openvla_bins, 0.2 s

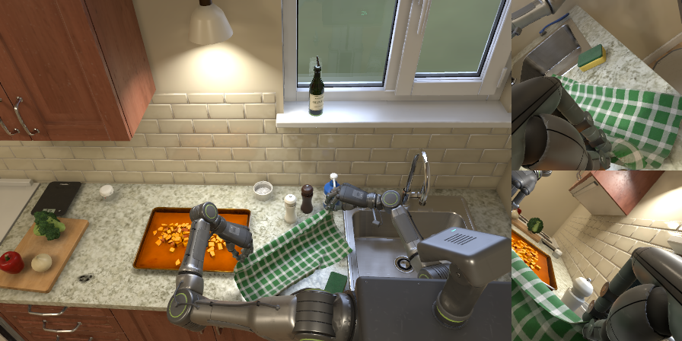R 298 147 1646, -53 38 76, -77 -59 -24, 0, tips 17 46 149, 25 60 149, 5 60 149, -15 57 145, -33 60 130. L -54 324 1520, 6 73 68, -99 -3 12, 0, tips 16 -46 149, 26 -60 149, 5 -57 149, -15 -58 145, -33 -60 130. Camera 2292, -7 -73 -68

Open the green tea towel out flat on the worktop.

132 126 118 124 127 127 0 128 128 128 128 128 128 128 128 128 128 128 128 128 128 128 131 124 118 128 128 128 0 128 128 128 128 128 128 128 128 128 128 128 128 128 128 128
